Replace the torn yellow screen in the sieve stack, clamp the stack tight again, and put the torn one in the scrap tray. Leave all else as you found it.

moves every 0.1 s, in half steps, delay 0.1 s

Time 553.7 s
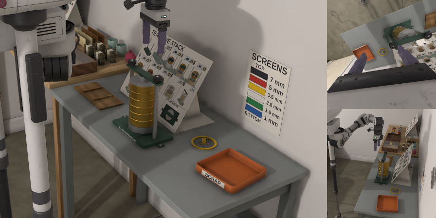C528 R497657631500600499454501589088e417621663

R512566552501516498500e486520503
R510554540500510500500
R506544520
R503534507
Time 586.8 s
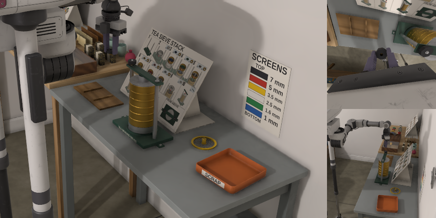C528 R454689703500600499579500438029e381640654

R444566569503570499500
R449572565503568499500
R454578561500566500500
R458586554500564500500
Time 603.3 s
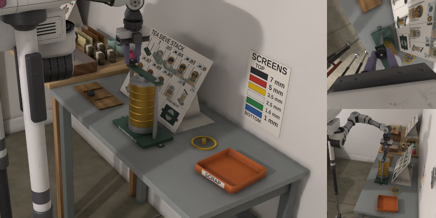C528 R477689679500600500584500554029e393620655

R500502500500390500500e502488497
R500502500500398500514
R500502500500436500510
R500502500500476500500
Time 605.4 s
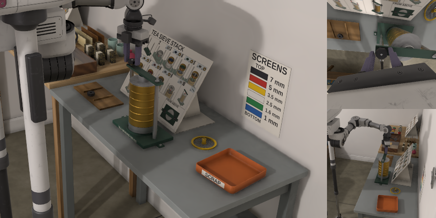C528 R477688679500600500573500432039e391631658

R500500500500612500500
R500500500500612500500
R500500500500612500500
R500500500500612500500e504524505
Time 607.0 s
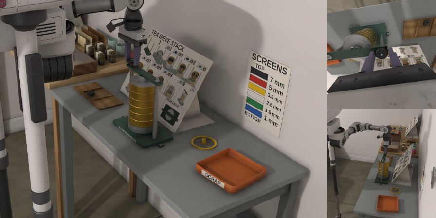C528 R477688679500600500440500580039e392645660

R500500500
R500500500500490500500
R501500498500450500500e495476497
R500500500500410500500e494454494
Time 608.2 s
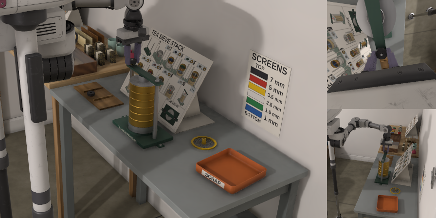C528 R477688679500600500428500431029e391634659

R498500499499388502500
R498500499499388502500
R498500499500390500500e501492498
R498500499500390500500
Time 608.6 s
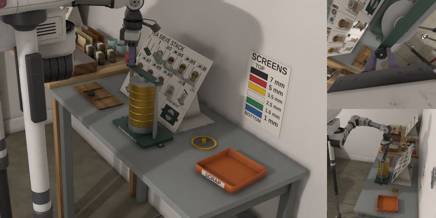C528 R478688679500600500504500400029e391629658

R498500499497388501500
R498500499498388499500
R498500499500388500500
R498500499498388499500
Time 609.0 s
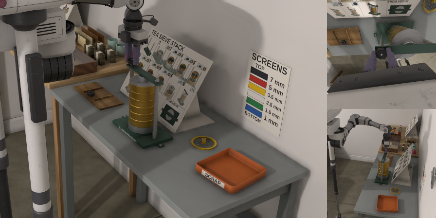C528 R477688679500600500577500436029e391626657

R499500497498388499500
R499500497500390500500e504476493
R499500497500390500500e502488497
R499502497498388499500e497518505
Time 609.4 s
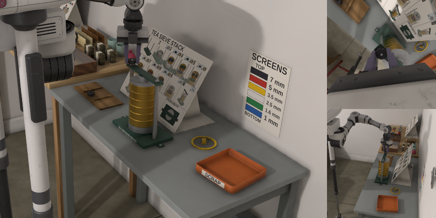C528 R477688679500600500599500515029e392620655

R499502497498388499500e500514504
R499502497500388500500
R501502498500388500500
R501502498498398499515
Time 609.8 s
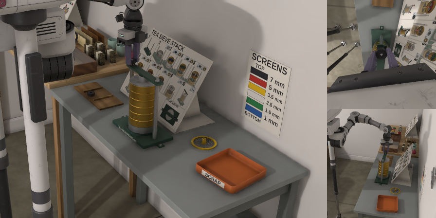C528 R477688679500600500554500584029e392619655

R500502500500436500510
hold
hold
R500500500500500500500
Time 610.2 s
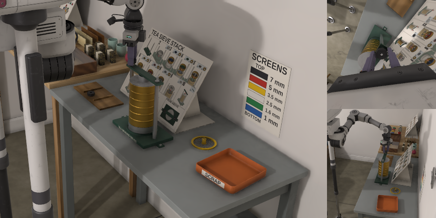C528 R477689679500600500518500598041e393615654

hold
hold
R500500500
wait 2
R500500500500548500500e496522507
R500500500500594500500
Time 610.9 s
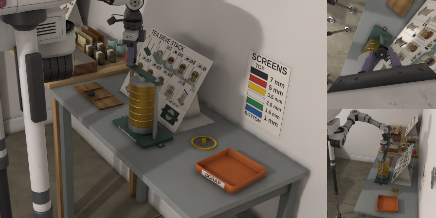C528 R477688679500600500518500598039e393615654

R500500500500610500500
R500500500500612500500
R500500500500612500500
R500500500500612500500
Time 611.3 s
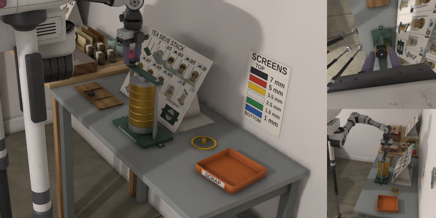C528 R477688679500600500581500558039e392622656

R502500501500612500500
R500500500500610500500e499532509
R500500500500610500500
R500500500500612500500
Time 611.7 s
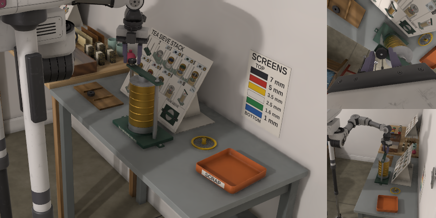C528 R477688679500600500598500478039e391628657

R500500500500612500500
R501500498500612500500
R501502498500612500500
R500502500500612500500
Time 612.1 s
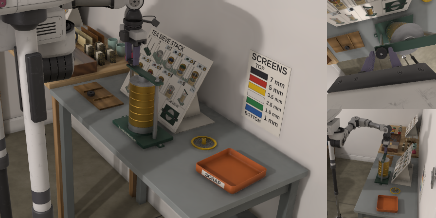C528 R477688679500600500548500412039e391633658

R500500500500612500500
R500500500498612499500
R500500500498612499500
R500500500500612500500e502524504
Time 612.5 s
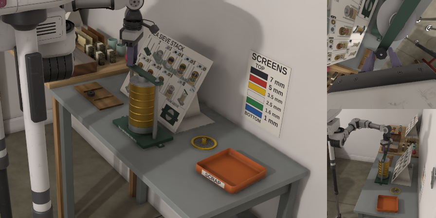C528 R477688679500600500466500406039e391637659

R500500500500610500500
R500500500500610500500
R500500500500612500500
R500500500500612500500
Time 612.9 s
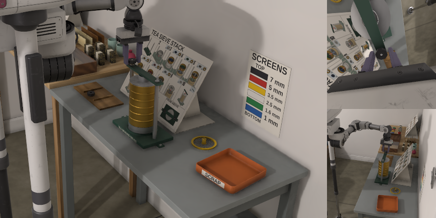C528 R477688679500600500407500463039e392641660

R500500500500612500500
R500500500501612498500
R500500500501612498500
R500500500500604500480
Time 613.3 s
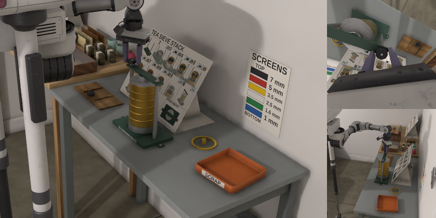C528 R478688679500600500411500545039e392644660

R500500500499564502500
hold
hold
R500500500500490500500
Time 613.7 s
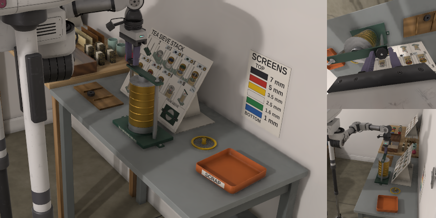C528 R477688679500600500443500582032e392645660

R500500500500450500500
R500500500500410500500
R500500500500392500500e498494499
R500500500500390500500
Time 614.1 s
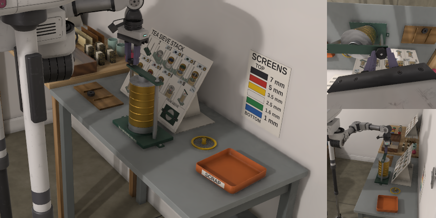C528 R477688679500600500418500557029e392644660

R500500500500388500500
R500500500500388500500
R500502500500388500500
R500502500499388502500
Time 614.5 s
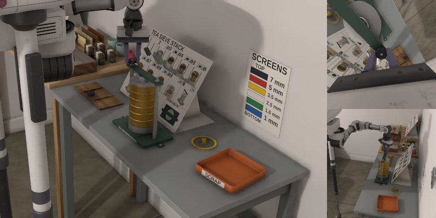C528 R477688679500600500403500477029e391642660

R500502500499388502500
R500502500499390502500
R500502500499390502500e501486498
R500502500499388502500
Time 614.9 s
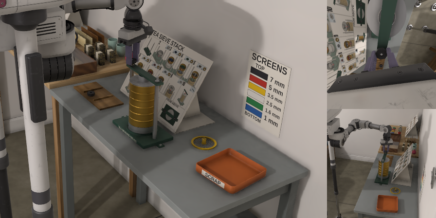C528 R477688679501600500453500412029e391638659

R498502499499388502500
R498502499499388502500
R498502499499388502500
R498502499499388502500e501486498
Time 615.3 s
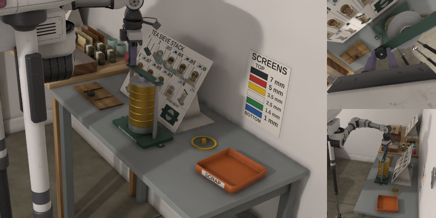C528 R478688679500600500534500406029e391634658

R498502499499390502500
R498502499499390502500
R498502499499388502500
R498502499499388502500
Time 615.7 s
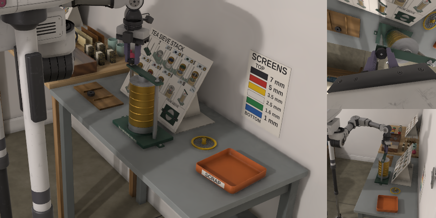C528 R477688679500600500593500463029e391629658

R500502500497388501500
R501502498497388501500
R500502500499388502500
R500502500500390500500
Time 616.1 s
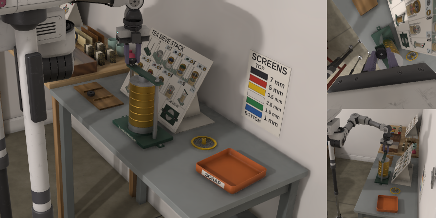C528 R477688679500600500589500545029e392623656

R500502500500390500500e504478493
R500502500499396502514
R500502500500434500510
hold
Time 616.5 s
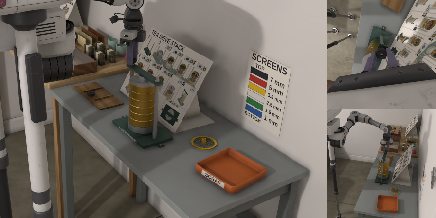C528 R477688679500600500528500596029e393617654

hold
hold
hold
hold
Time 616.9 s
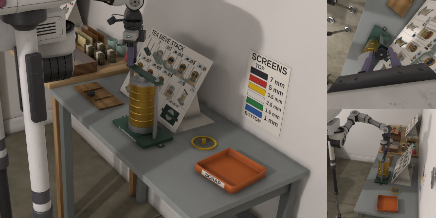C528 R477688679500600500518500598039e393616654

hold
R501500498498546499500
R501500498498594499500
R500500500500612500500
R499498502502614501500
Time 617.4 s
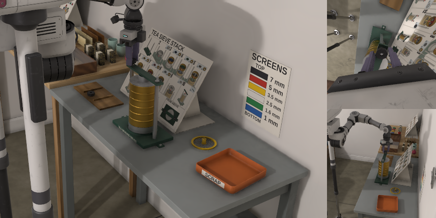C528 R477688679500600499551500586039e392619655

R500498500500614500500
R500500500500612500500
R500500500500612500500
R500500500500614500500e497532508
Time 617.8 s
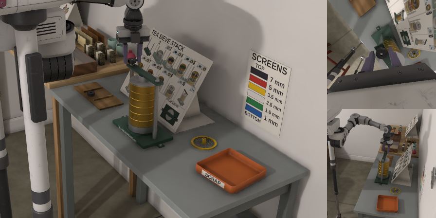C528 R477688679500600500598500518039e392625657

R500500500501614498500
R500502500500612500500
R500500500500612500500
R500500500500614500500
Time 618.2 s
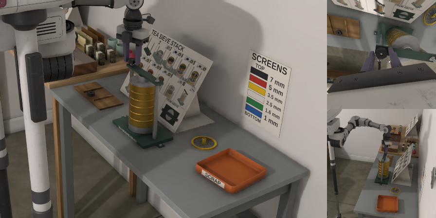C528 R477688679500600500578500438039e391631658

R500500500500614500500
R500500500500614500500
R500500500498612499500
R500500500498612499500
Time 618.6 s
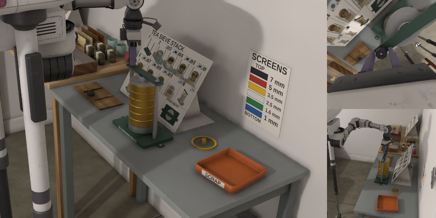C528 R477688679500600500504500400039e391635659

R500500500500614500500e504526505
R500502500500614500500
R500502500500612500500
R500500500500612500500
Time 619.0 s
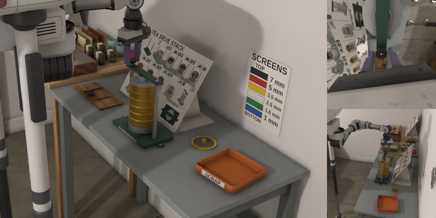C528 R477688679500600500427500432039e391640660

R500500500500614500500
R500500500500606500480
R500500500501566498500
hold
